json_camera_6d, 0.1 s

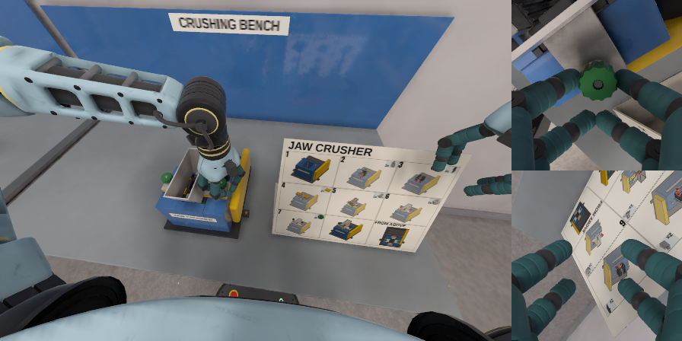R 355 4 291, 1 61 80, -42 -72 55, 36, tips 19 -26 131, 19 26 131, -19 26 131, -19 -26 131. L -77 40 429, 0 60 80, 66 -60 45, 24, tips 18 21 131, 19 -20 131, -19 -8 127, -19 7 127. Camera 548, 0 -61 -80
{"right": {"position": [0.355, 0.004, 0.291], "rotation": [-0.910, 0.335, -0.246, -0.416, -0.721, 0.554], "gripper": 0.036, "thumb": [0.019, -0.026, 0.131], "index": [0.019, 0.026, 0.131], "middle": [-0.019, 0.026, 0.131], "ring": [-0.019, -0.026, 0.131]}, "left": {"position": [-0.077, 0.040, 0.429], "rotation": [-0.747, -0.531, 0.399, 0.664, -0.598, 0.449], "gripper": 0.024, "thumb": [0.018, 0.021, 0.131], "index": [0.019, -0.020, 0.131], "middle": [-0.019, -0.008, 0.127], "ring": [-0.019, 0.007, 0.127]}}

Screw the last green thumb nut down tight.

{"right": {"position": [0.355, 0.004, 0.291], "rotation": [-0.909, 0.336, -0.246, -0.416, -0.721, 0.555], "gripper": 0.037, "thumb": [0.019, -0.026, 0.132], "index": [0.019, 0.026, 0.131], "middle": [-0.019, 0.026, 0.131], "ring": [-0.019, -0.026, 0.131]}, "left": {"position": [-0.073, 0.037, 0.432], "rotation": [-0.942, -0.270, 0.200, 0.336, -0.752, 0.567], "gripper": 0.030, "thumb": [0.018, 0.025, 0.131], "index": [0.019, -0.024, 0.131], "middle": [-0.019, -0.012, 0.127], "ring": [-0.019, 0.011, 0.127]}}
